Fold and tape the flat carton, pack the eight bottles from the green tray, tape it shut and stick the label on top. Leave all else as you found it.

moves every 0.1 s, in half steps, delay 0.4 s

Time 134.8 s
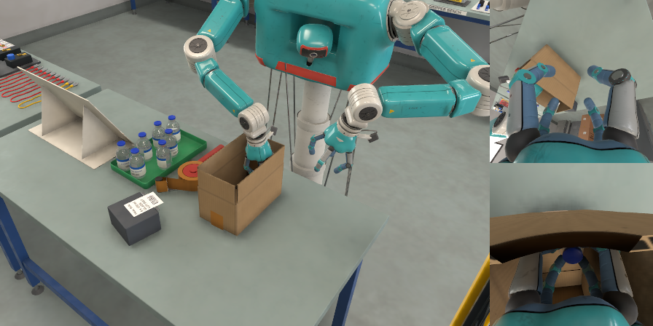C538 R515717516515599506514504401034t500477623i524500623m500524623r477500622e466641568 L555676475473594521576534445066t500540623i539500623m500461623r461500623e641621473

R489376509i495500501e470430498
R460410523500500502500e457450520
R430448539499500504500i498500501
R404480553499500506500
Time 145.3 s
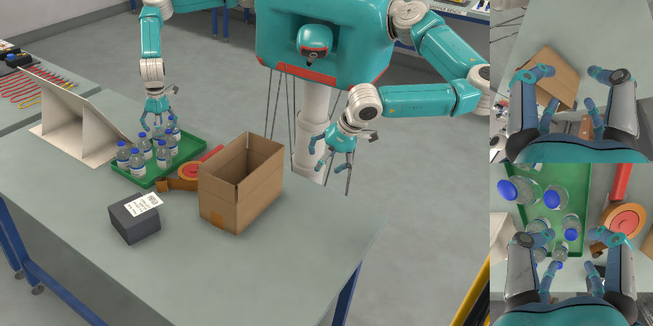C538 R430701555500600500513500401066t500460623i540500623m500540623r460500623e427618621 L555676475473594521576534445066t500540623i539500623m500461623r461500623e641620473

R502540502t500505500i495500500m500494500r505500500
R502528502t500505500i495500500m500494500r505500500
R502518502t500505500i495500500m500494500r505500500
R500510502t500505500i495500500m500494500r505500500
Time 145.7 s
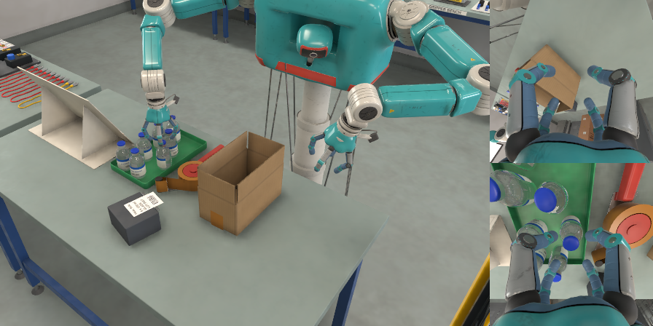C538 R430711555500600500513500401057t500465623i536500623m500536623r465500623e429624619 L555676475473594521576534445066t500540623i539500623m500461623r461500623e641620473

Rt500505500i495500500m500494500r505500500
R502498500t500505500i495500500m500494500r505500500
Rt500505500i495500500m500494500r505500500
Rt500505500i495500500m500494500r505500500
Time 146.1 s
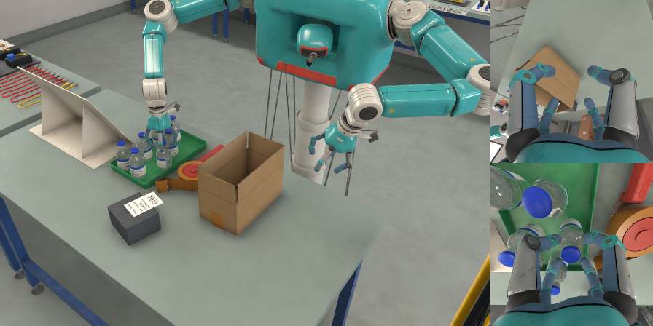C538 R430719555500600500513500401043t500472623i529500623m500528623r471500623e430628618 L555676475473594521576534445066t500540623i539500623m500461623r461500623e641620473

R502498502t500505500i495500500m500494500r505500500
Rt500505500i494500500m500494500r505500500
Rt500500499i494500500m500494500r505500500
R500498500t500499500i494500500m500499499r505500500
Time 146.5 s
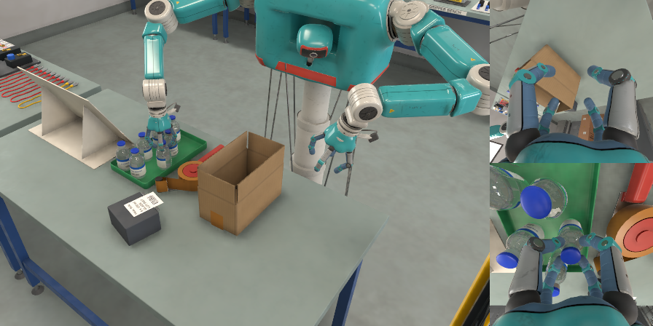C538 R430719555500600500513500401031t500478623i524500623m500522624r476500623e430629617 L555676475473594521576534445066t500540623i539500623m500461623r461500623e641620473

Rt500503499i498500499m500496498r502500499
Rt500517493i480500489m500478488r519500490
R500494502t500526484i467500475m500465475r533500476
R502476502t500526483i466500474m500464473r533500475
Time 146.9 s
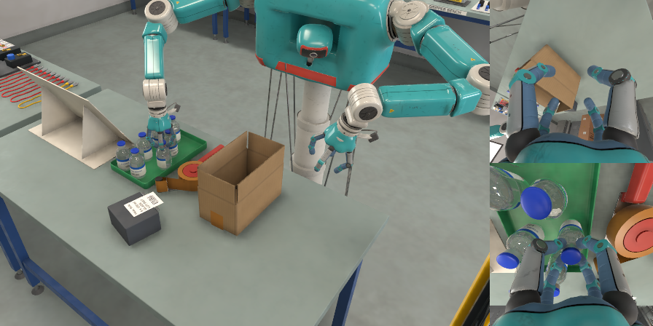C538 R430719555500600500513500401024t500480623i519500624m500518625r481500624e430629618 L555676475473594521576534445066t500540623i539500623m500461623r461500623e641620473

R502450500r533500475
R500416500t500528481i464500471m500462468r536500471e488450516
R500388500t500529479i462500468m500460465r537500468e485430518
R500372500t500531476i460500463m500458460r540500464
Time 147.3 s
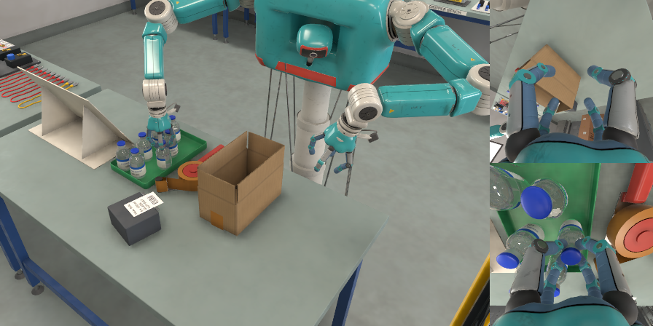C538 R430719555500600501513500401020t500483623i517500623m500516623r483500623e430629617 L555676475473594521576534445066t500540623i539500623m500461623r461500623e641620473

R502378502
R502424502
Rr540500464
hold
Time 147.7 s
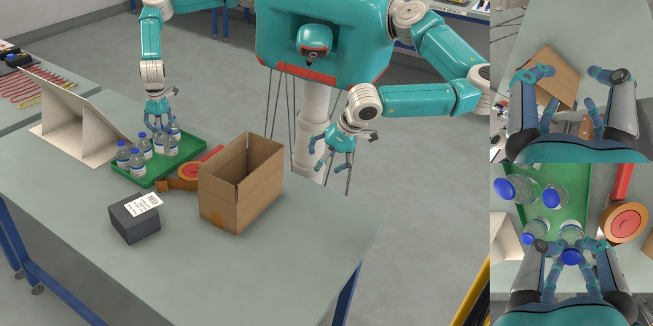C538 R430699555500600500513500401019t500483623i516500622m500516623r484500622e428619621 L555676475473594521576534445066t500540623i539500623m500461623r461500623e641620473

R500498500
hold
hold
R534456487
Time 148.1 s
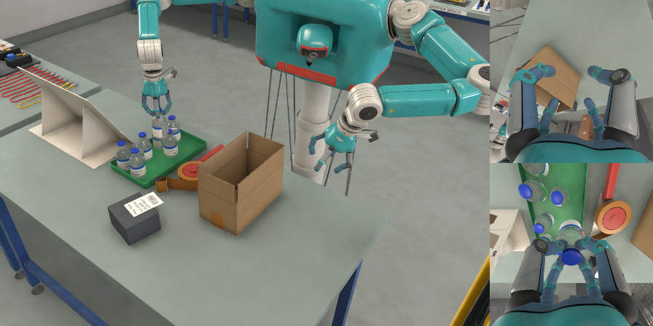C538 R430687555500600500513500401019t500483622i516500622m500516623r484500622e426610624 L555676475473594521576534445066t500540623i539500623m500461623r461500623e641620473

R567418469502500500500
R582408461506500501500
R588422462506500499500
R595440459506500499500e511480433
R601456456506500499500e520484416
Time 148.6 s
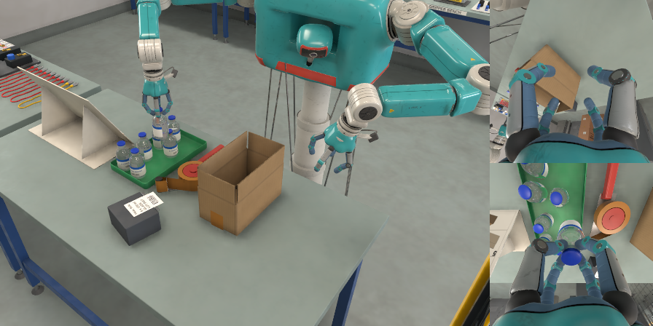C538 R432684554500600500513500401019t500483622i516500622m500516623r484500622e426609623 L554676476473594521576534445066t500540623i539500623m500461623r461500623e641620473

R608470453506500499500
R614480449506500499500
R610486449506500499500
R610492451506500499500
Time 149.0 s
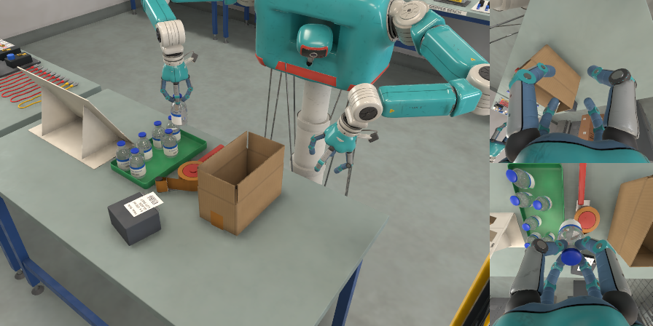C538 R451667545500600504513504401019t500483622i516500622m500516623r484500622e428604611 L555675475473594521576534445066t500540623i539500623m500461623r461500623e641620473

R610496453506500499500
R610500453506500499500
R605502454504500499500
R592502461504500499500
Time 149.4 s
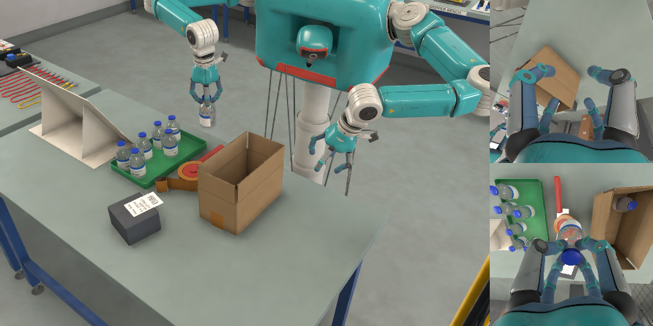C538 R475663534501600510513509401019t500483622i516500622m500516623r484500622e436604590 L555675475473594521576534445066t500540623i539500623m500461623r461500623e641620473

R558498476
R527498492
R508496499
hold
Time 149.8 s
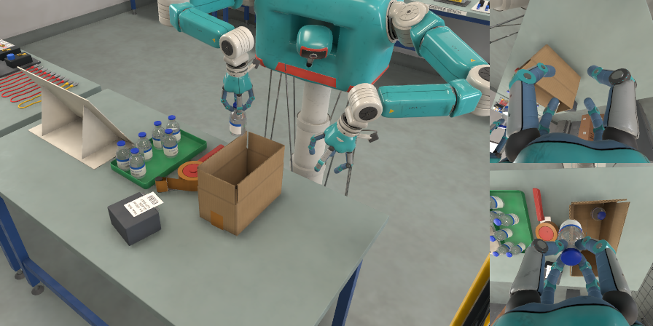C538 R499664523502599514513514402019t500483622i516500622m500516623r484500622e450606570 L555676475473594521576534445066t500540623i539500623m500461623r461500623e641620473

hold
hold
R498532500e505512497
R496568501
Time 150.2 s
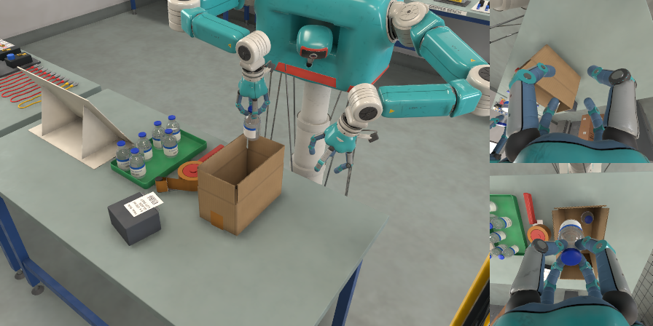C538 R507664520502599516513515402019t500483622i516500622m500516623r484500622e457607565 L555676475473594521576534445066t500540623i539500623m500461623r461500623e641620473

R493586507
R492590511
R494590513500500500500
R496590512
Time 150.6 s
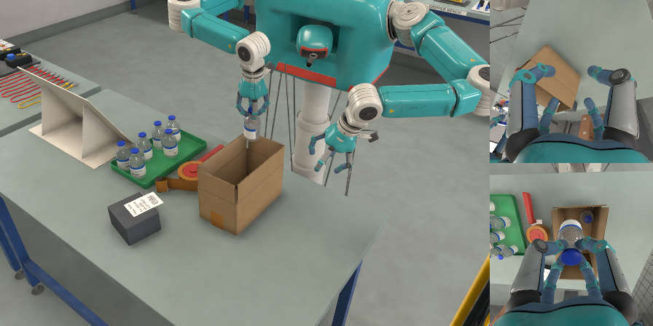C538 R506667519502599515513515402019t500483622i516500622m500516623r484500622e457608565 L555675475473594521576534445066t500540623i539500623m500461623r461500623e641620473

R497586508
R499580504
R503572506e518538499
R507564509e516532500
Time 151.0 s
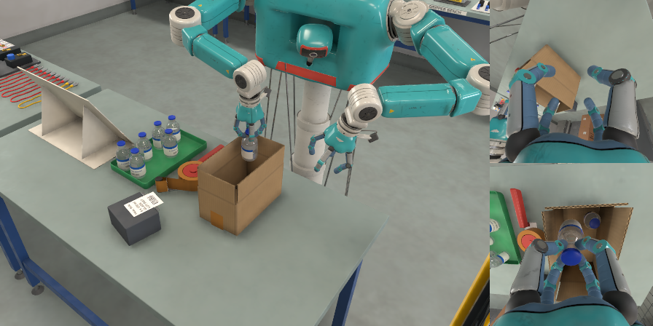C538 R505687521502599516513515402019t500483622i516500622m500516623r484500622e457619566 L555676475473594521576534445066t500540623i539500623m500461623r461500623e641620473

R507552509
R505546509
R503536505
R502524502
